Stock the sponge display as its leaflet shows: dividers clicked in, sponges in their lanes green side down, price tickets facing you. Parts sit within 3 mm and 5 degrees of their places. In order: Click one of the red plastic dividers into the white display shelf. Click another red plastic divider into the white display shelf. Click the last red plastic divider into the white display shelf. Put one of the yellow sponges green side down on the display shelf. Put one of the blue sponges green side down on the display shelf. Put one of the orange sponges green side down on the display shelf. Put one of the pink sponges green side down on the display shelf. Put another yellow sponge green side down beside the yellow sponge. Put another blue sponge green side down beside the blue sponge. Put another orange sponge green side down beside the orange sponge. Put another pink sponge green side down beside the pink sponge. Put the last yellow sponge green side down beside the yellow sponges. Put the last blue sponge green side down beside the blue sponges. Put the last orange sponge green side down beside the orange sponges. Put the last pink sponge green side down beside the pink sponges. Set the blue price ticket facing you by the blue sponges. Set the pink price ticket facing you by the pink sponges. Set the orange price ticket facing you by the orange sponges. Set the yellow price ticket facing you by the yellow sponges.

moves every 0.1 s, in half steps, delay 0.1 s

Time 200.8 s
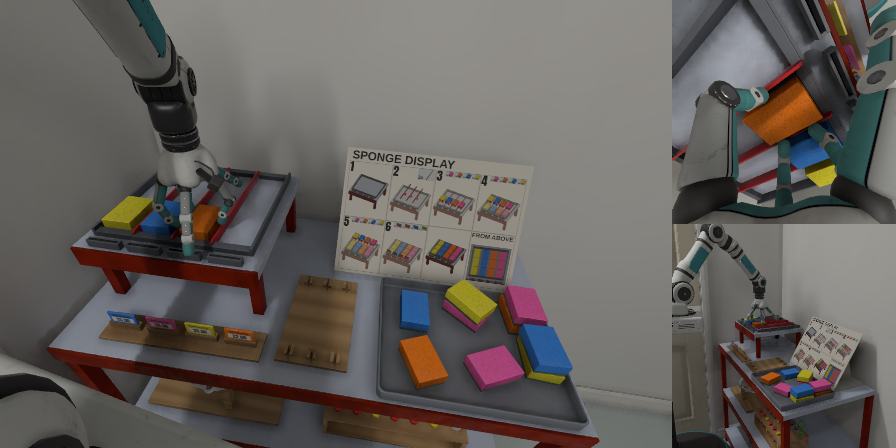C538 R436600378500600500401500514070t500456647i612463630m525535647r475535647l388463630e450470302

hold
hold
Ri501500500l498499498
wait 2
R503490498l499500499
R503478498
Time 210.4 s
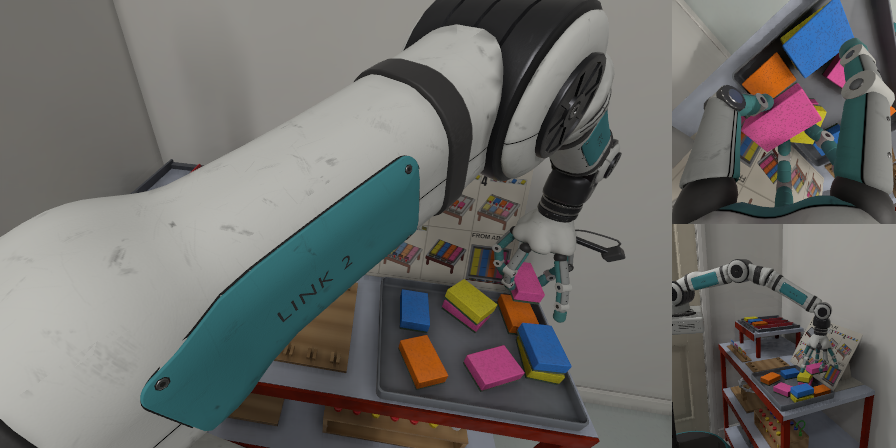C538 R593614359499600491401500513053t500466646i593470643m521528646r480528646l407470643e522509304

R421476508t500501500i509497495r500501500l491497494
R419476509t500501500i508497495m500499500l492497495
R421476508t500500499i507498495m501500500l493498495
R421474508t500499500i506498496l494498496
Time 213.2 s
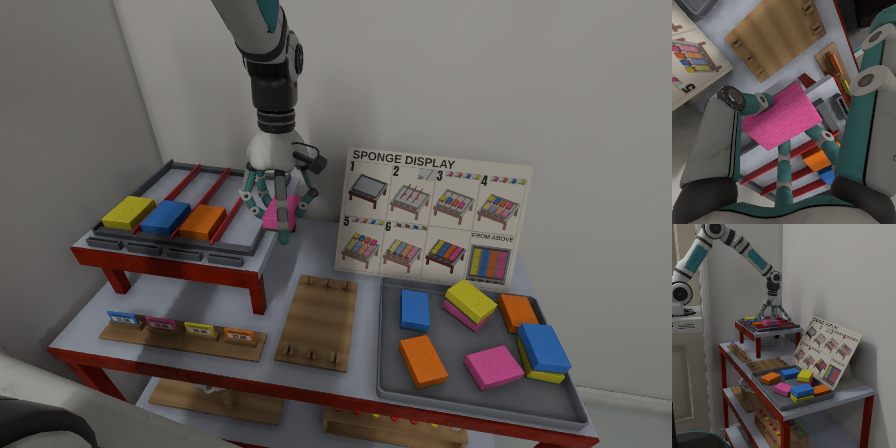C538 R475589373500600491401501513054t500465647i611464631m521528646r480529647l389464631e466466297

R433496504
R438500505
R447506504
R456512503
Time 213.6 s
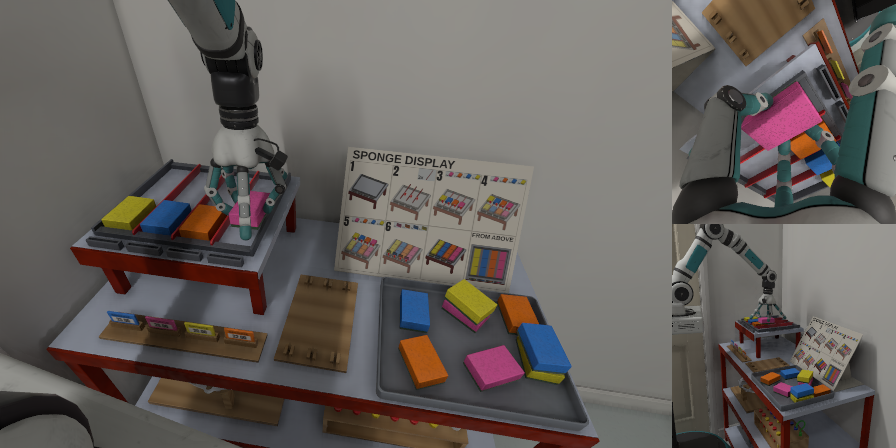C538 R459590375500600491401501513054t500465647i611464631m521528646r480529647l389464631e459467298

R474520501501502502500
R490528499m499500500
R499528498
R501522497
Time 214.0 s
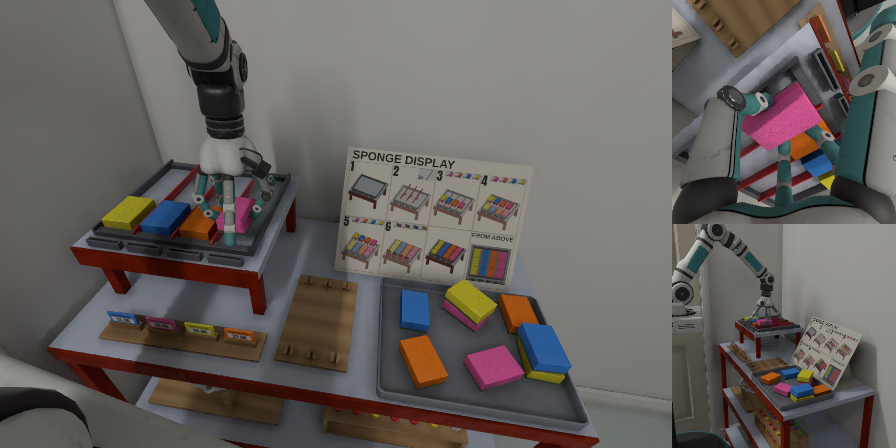C538 R456595376499600491401500514054t500466647i611464631m521529646r480529647l389464631e458469301

R501514497m500499500
R501508497
hold
hold
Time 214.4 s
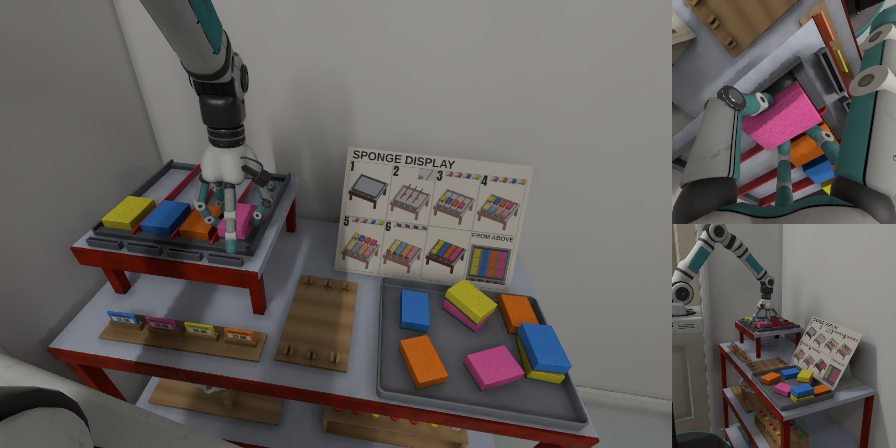C538 R455598375499600491401500514054t500466647i611464631m521529647r480529647l389464631e458470302

hold
hold
R502498496
R505498497
R505498497
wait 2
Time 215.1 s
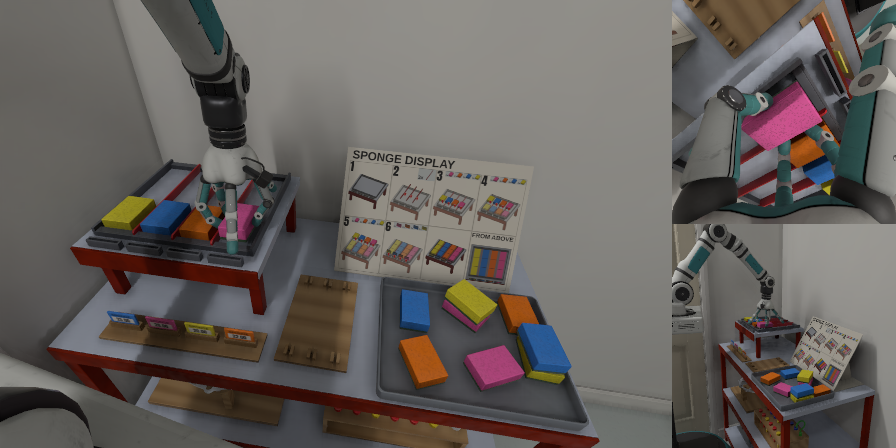C538 R456598375499600491401500514054t500466647i611464631m521529647r480529647l389464631e458470302

R502500499500498500500
hold
R501504497500498500500
R501506497
R501506497
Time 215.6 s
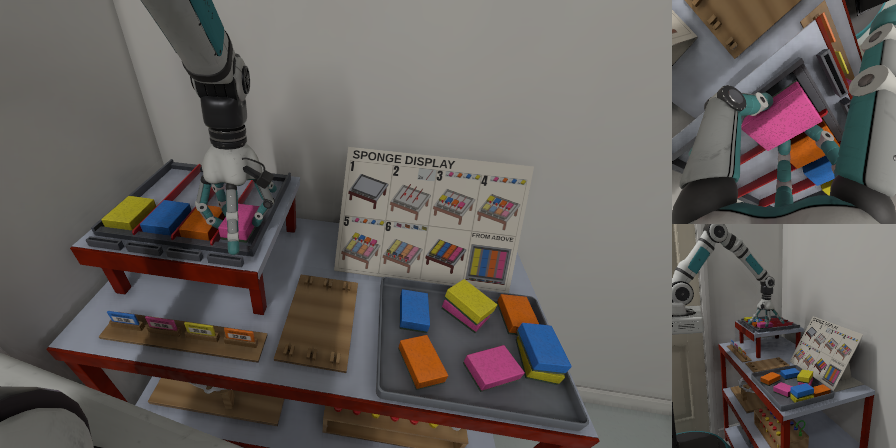C538 R456598375499600491401500512054t500466647i611464631m521529647r480529647l389464631e458470303

hold
R501500497
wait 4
Rt500501500m500499500
Rt500499500m500501500r500501500
Rm501501500r499501500
Rt500498500m501502500r499502500
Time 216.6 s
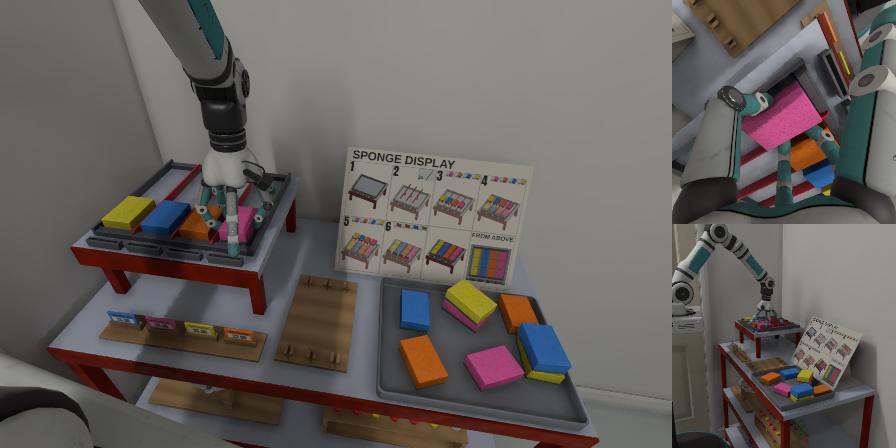C538 R456599375499600491401500512055t500465647i611464631m521529647r480529647l389464631e458470303

Rt500498500r498502500
Rt500495500m503504500r497504500l499500499
Rt500493500i501500499m504506500r496505500
Rm503504500
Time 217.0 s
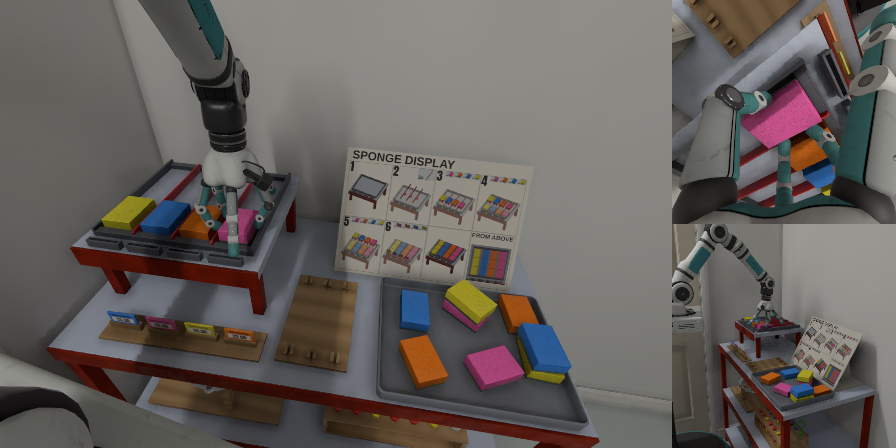C538 R456599375499600491401500512062t500461647i611464631m523532647r477532647l389464631e458470303

Ri501500499l499499499
Ri502499498
hold
hold
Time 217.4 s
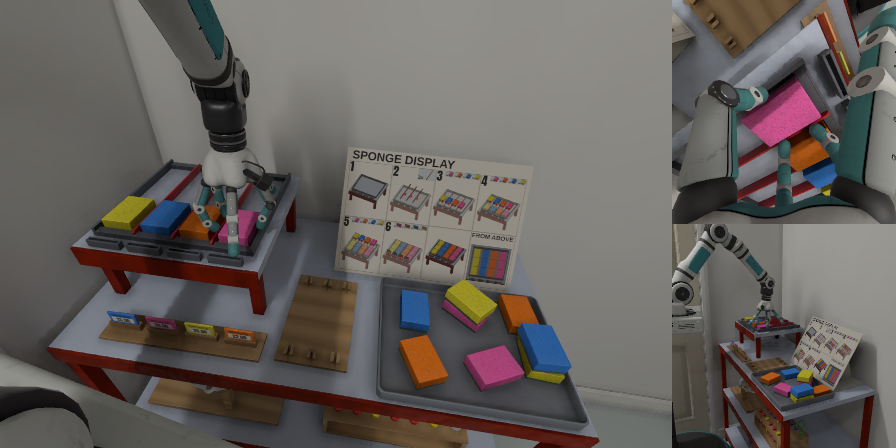C538 R456599375499600491401500512070t500457647i611464631m525535647r475535647l387463629e458470303

Ri501500499
hold
hold
R502490499i502500498
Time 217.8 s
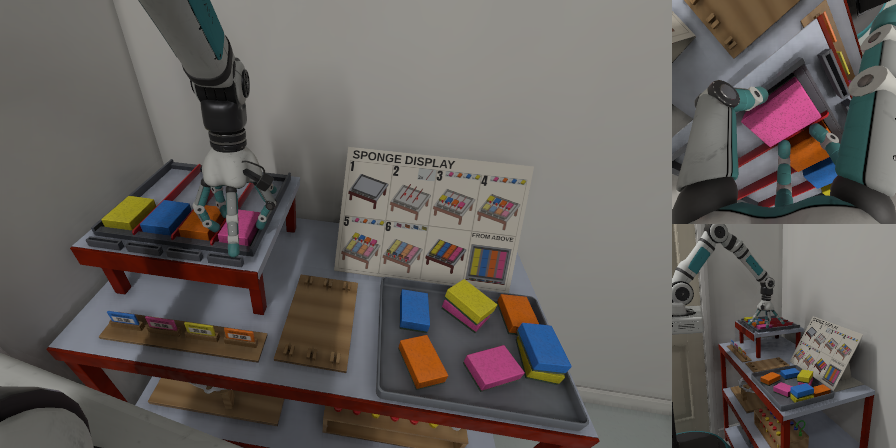C538 R456599375499600491401500512070t500457647i611464631m525535647r475535647l387463629e458470303

R503480498
R509470496500504500500
R518466495500510500500t500499500i503499497m501501500
R532474493501516502500t500496500m503504500r497503500
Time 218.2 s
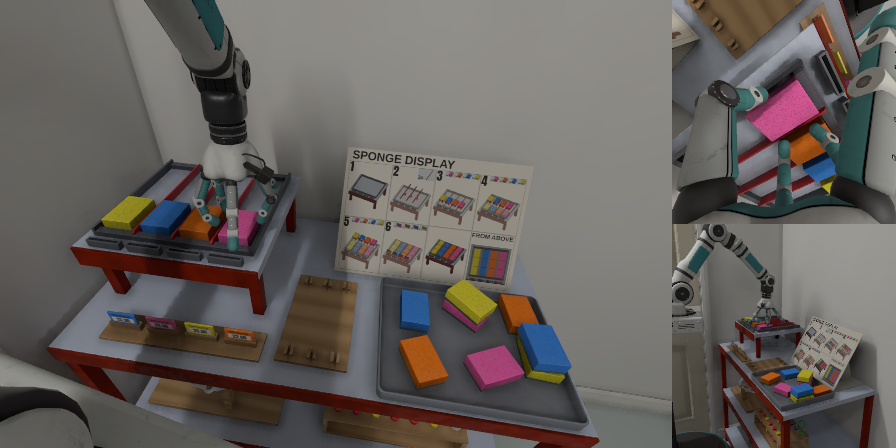C538 R457594375499600491401500515070t500457647i611464631m525535647r475535647l387463629e459468300

R543488493503524501500t500494500m504505500r496504500
R553496493502530499500i502499498m503504500
R559498491500532500500
R561498490500534500500
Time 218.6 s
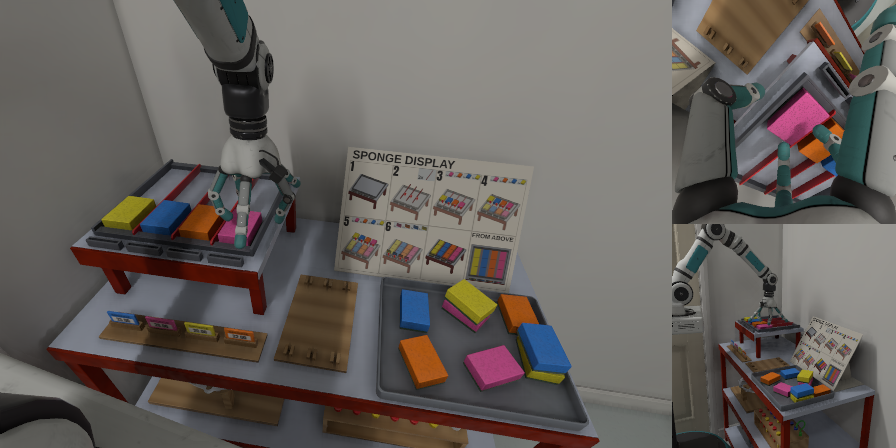C538 R468593374497600493406500535081t500451647i613464629m529539647r471539647l387463629e463467299

R561498490502534499500i500500499
R561498490502534499500
R560500489502534499500
R560504489502534499500i503499497
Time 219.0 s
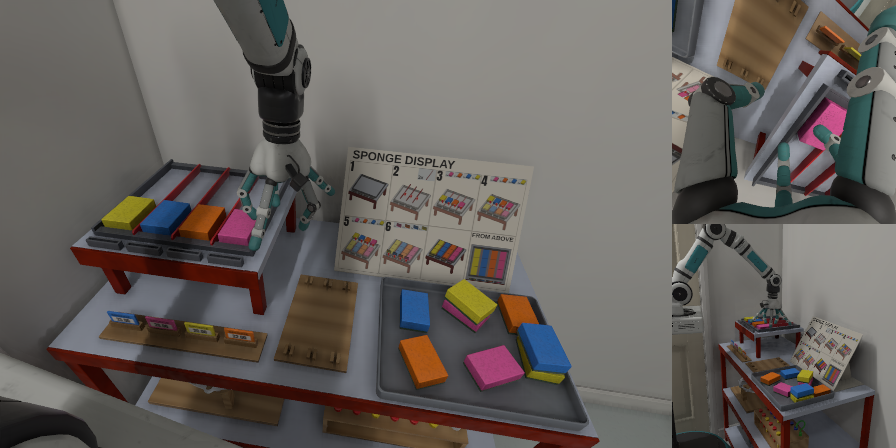C538 R481593373495600495419499558082t500451647i610465632m529540647r471539647l387463629e468467297

R561506490501534497500i504499496
R561506490501534497500
R561508490502534499500i504499496
R560510489502534499500
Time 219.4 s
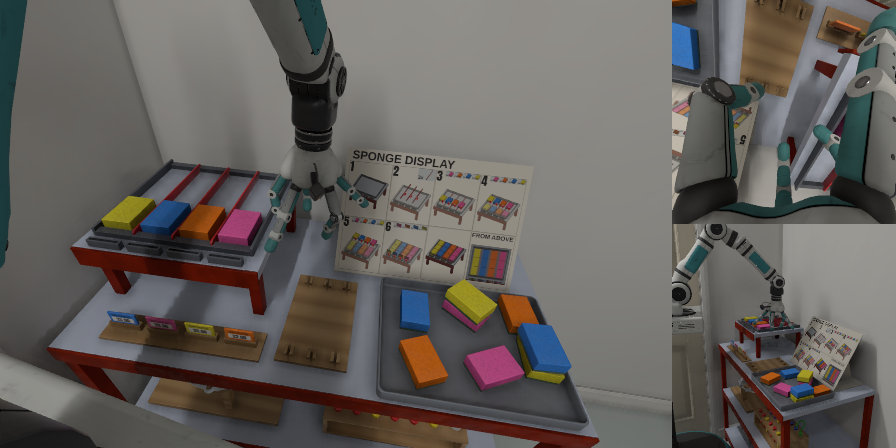C538 R494595371495600496436500577082t500451647i610465632m529540647r471539647l388463629e473468297

R562510487502534499500
R561510490501532497500
R561512490499532498500
R559514491500534500500
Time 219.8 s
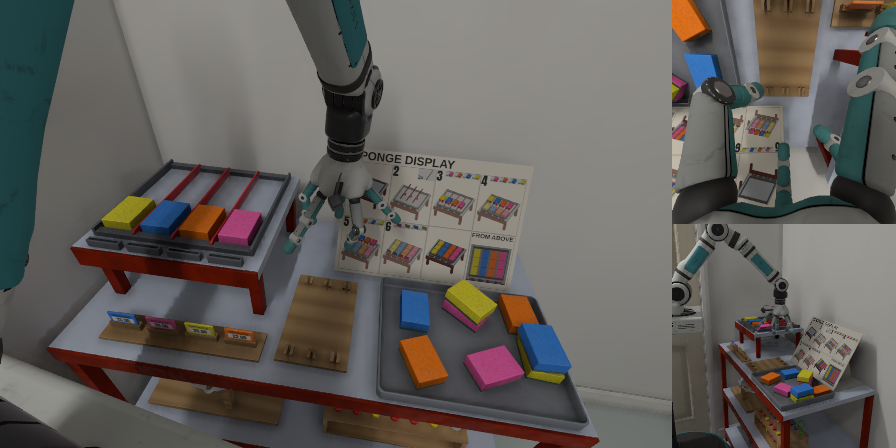C538 R505597370495600498454500589082t500451647i611464631m529540647r471539647l388463629e478469298

R558514490502534499500
R560516489501534497500
R560516489501534497500
R561516490501534497500
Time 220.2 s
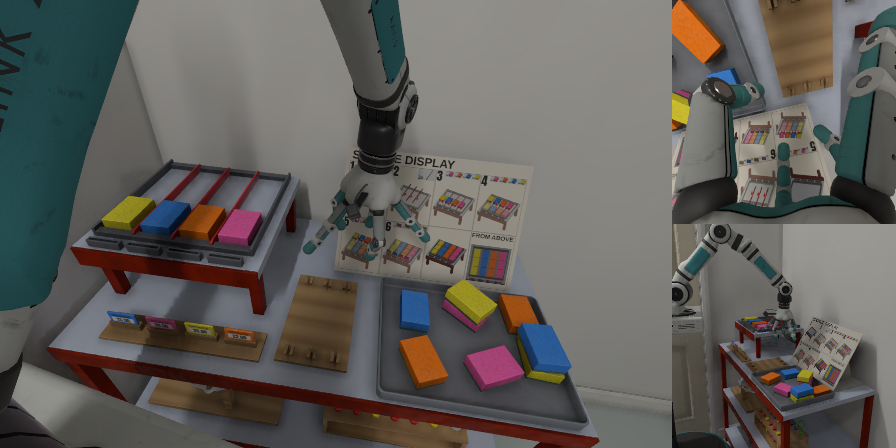C538 R518601368495600499479500598082t500451647i611464631m529540647r471539647l388463629e484472299

R559516491501534497500
R559518491501534497500
R561518490501534497500
R561516490500534500500
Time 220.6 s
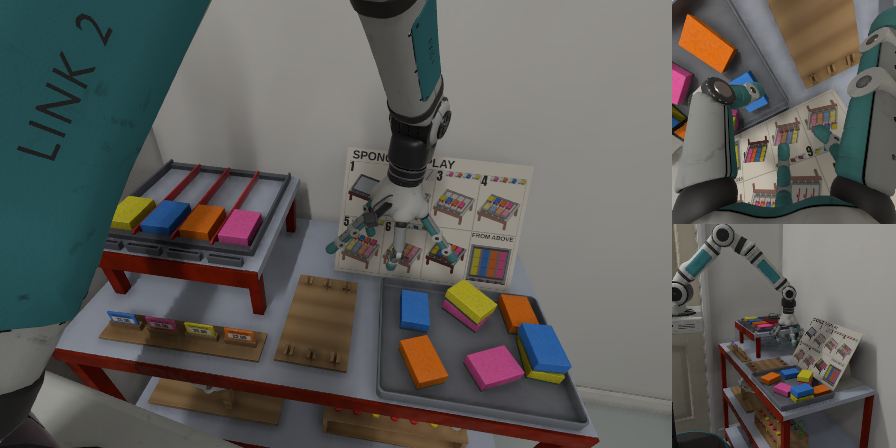C538 R531605366497600500504500600082t500451647i611464631m529540647r471539647l388463629e490475301

R559516491500534500500
R558518490501534497500
R558516490501534497500
R559516491501534497500
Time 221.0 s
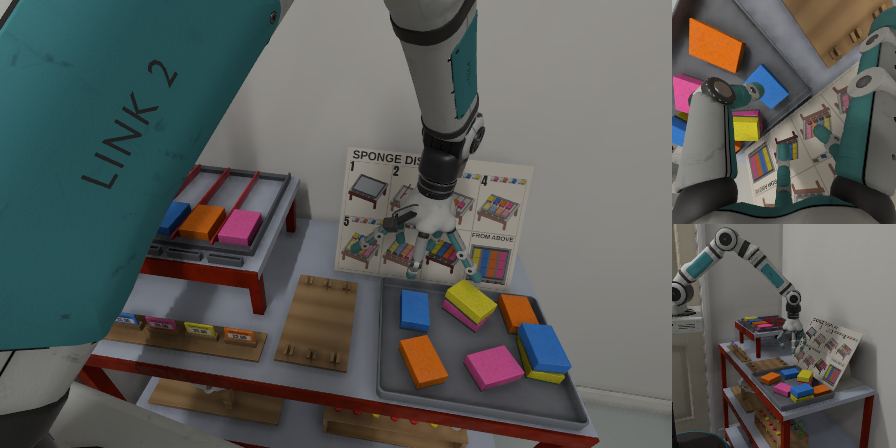C538 R545609365497600501533500595082t500451647i611464631m529540647r471539647l388463629e499481302

R561516490499534498500
R560518489499534498500
R558518490501534497500
R558518490501532497500
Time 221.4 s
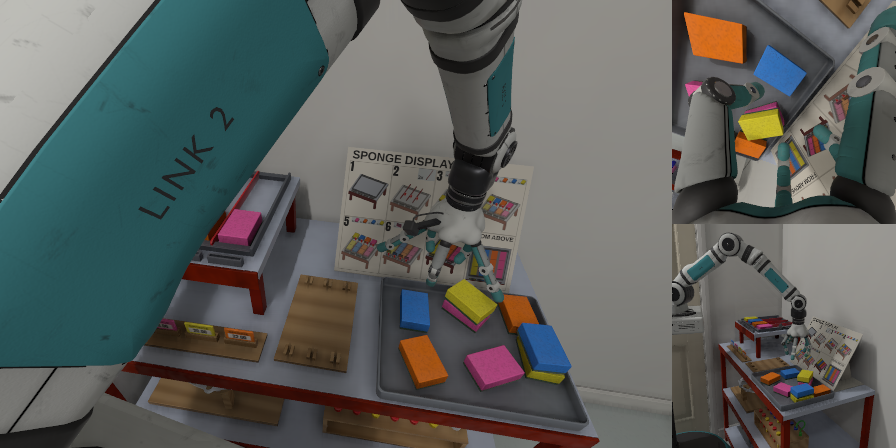C538 R557613363498600501553500585082t500451647i611464631m529540647r471539647l388463629e504486303

R557516491499532498500
R552516491499530498500
R548516492501528497500
R543518493501526497500
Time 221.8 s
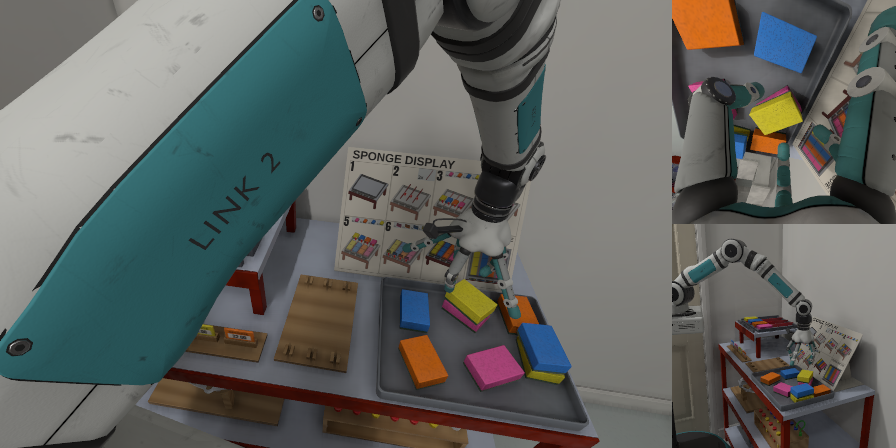C538 R570617361500600500573500568082t500451647i611464631m529540647r471539647l388463629e512494303

R540522495500522500500
R530532494500516500500
R521540495499512498500
R511540498
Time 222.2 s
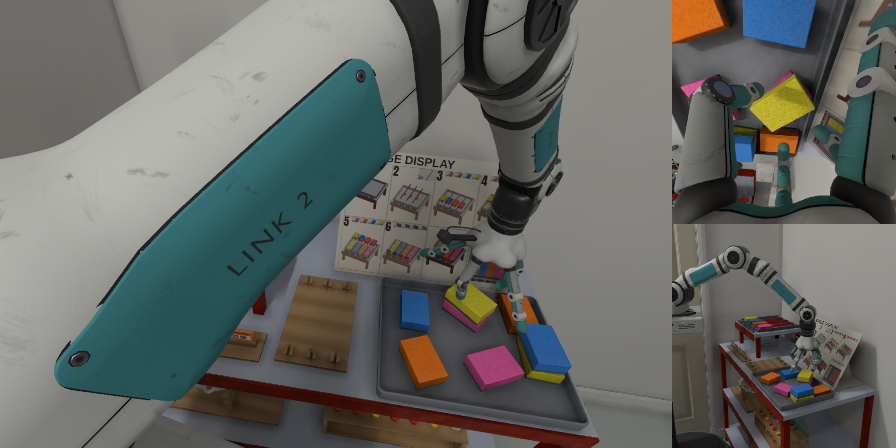C538 R577623360500600500581500559082t500451647i611464631m529540647r471539647l388463629e516499304

R502536499502502499500
R499528498
R497522499
R497516499500500500500
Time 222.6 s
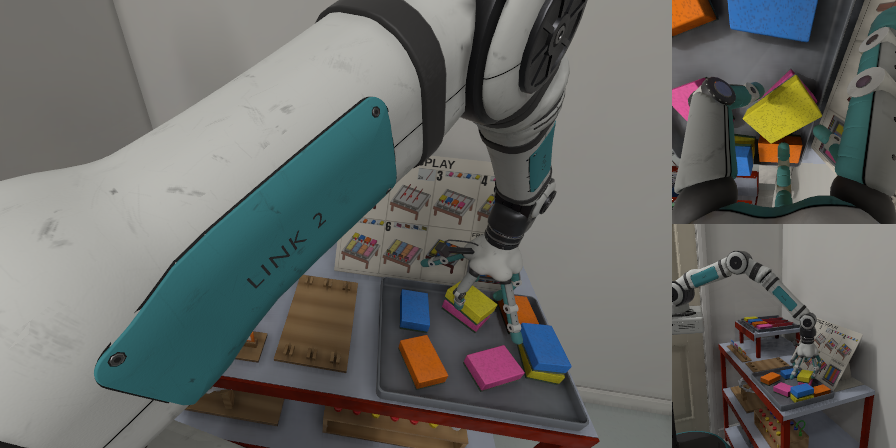C538 R578631360500600500582500557082t500451647i611464631m529540647r471539647l388463629e518505306

R497510499
hold
hold
R499498498
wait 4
R494498499
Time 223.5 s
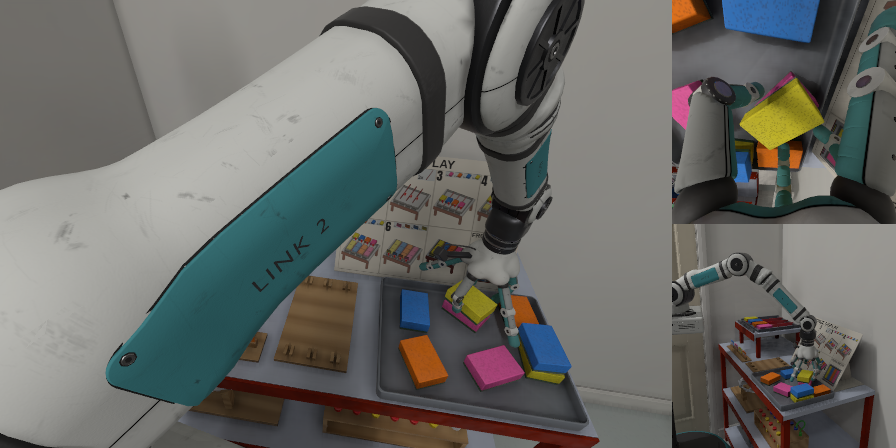C538 R578633361500600500582500557082t500451647i611464631m529540647r471539647l388463629e519507306

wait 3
Rt500501500i502499498r501499500
Rt500505499i501499499m498497499r503497499l501501501
R500500500t500502500i502499498m499499500r502498500l500500499
Rt500502500m499498500r502498500l500500499
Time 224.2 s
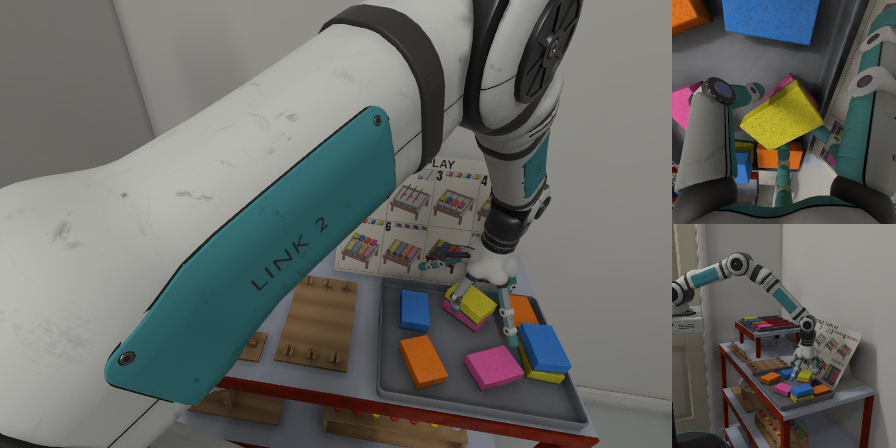C538 R577633361500600500582500557080t500452647i611464631m529539647r472538647l388463630e519506306

R499498498t500505499i499500501m497496500r503496499l502501502
Rt500503500i501500499m499498500r502498500l499500499
Rt500505500m497496500r503496500
Rt500504500m497496500r503496500
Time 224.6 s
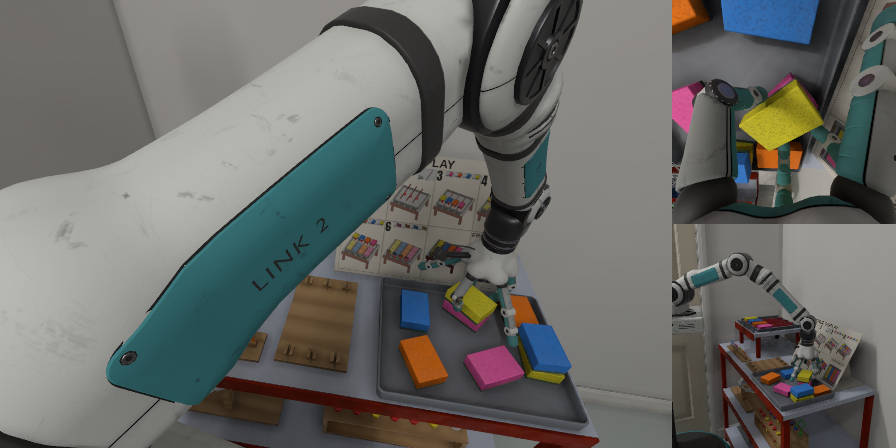C538 R577633361500600500582500557071t500457646i612464630m526536646r475535646l389464630e519507306

Rt500505500r503496500
Rt500505500m497496500r503496500
Rt500499500m497496500r500499500
Rt500502499i501499499m499499499r501498499
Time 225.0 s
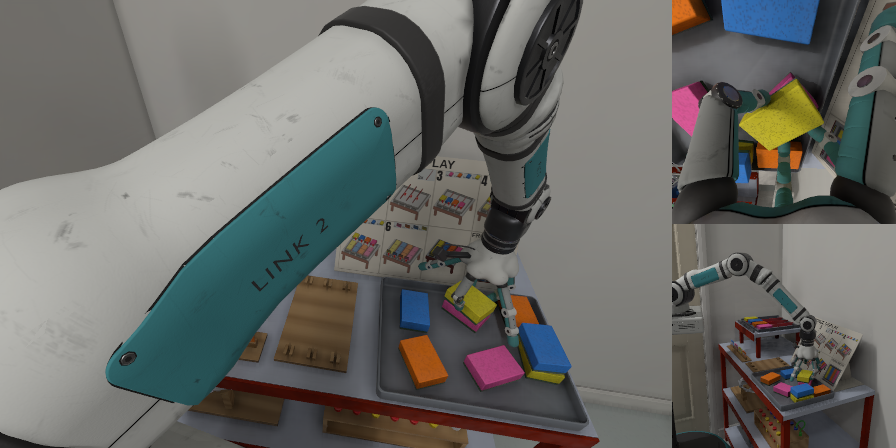C538 R577633361500600500582500557062t500461647i611464631m523532647r477532647l388464629e519507306

Rt500505498i499500501m498497499r503496498l501500502
Rt500508498i495501504m498497499r504495498l504501504
Ri492502506l506502505
Rm498496499l506502505
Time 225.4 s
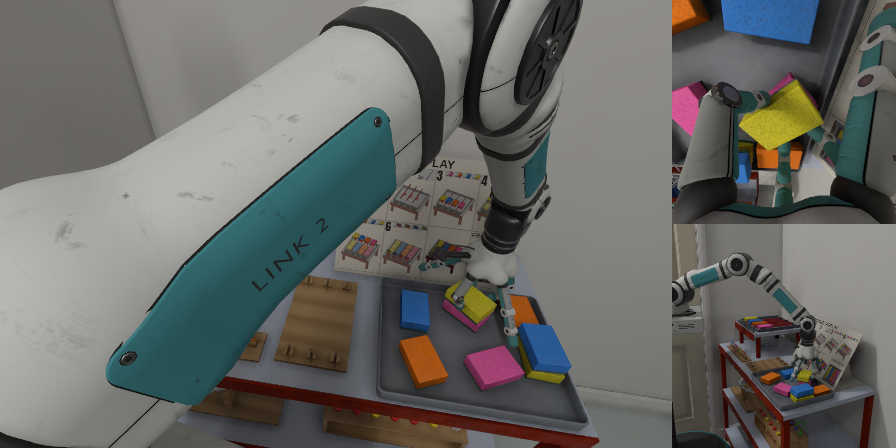C538 R577633361500600500582500557060t500462646i607465634m523531646r478531646l391464632e519507306

Ri494502505m497496499r502495499l506502505
Ri494502504m497495499l506502505
Rt500505499i494502504r502495499l506502504
Rt500506499i495502503l506502504
